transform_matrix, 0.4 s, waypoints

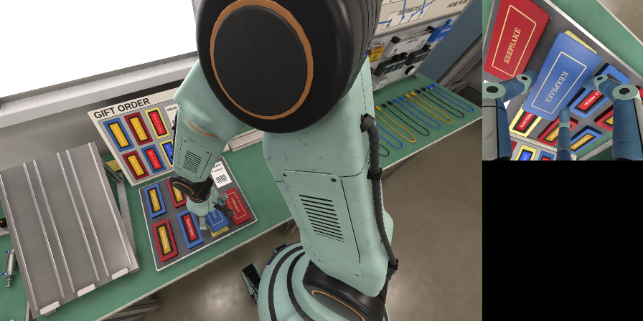R 281 169 887, 1 -1 -100, -4 100 -1, 66, tips 0 -48 147, 31 22 146, -31 22 146. Base. Head -28 56. Camera 35 176 1516, 49 -26 -83, -47 -88 0
matrix: -0.999 -0.036 0.006 0.281 -0.036 0.999 -0.010 0.169 -0.006 -0.010 -1.000 0.887; gripper: 0.066; thumb: 0.000 -0.048 0.147; index: 0.031 0.022 0.146; middle: -0.031 0.022 0.146
base: 0.000 0.000 0.000
head: -0.490 0.977

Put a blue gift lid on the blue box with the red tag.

matrix: -0.999 -0.032 0.002 0.280 -0.032 0.999 -0.003 0.238 -0.002 -0.003 -1.000 0.885; gripper: 0.052; thumb: 0.000 -0.037 0.146; index: 0.031 0.016 0.145; middle: -0.031 0.016 0.146
base: -0.001 0.000 0.000
